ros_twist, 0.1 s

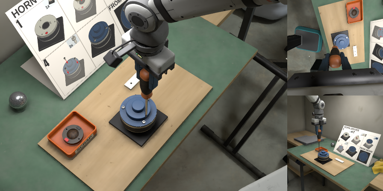R 456 252 270, 0 0 -100, 95 30 0, 29. Camera 0 494 1014, 48 -24 -84, -45 -89 1

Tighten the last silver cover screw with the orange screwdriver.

twist: {linear: {x: -0.005, y: -0.044, z: 0.013}, angular: {x: 0.01, y: -0.05, z: 2.22}}
gripper: {position: 0.000}
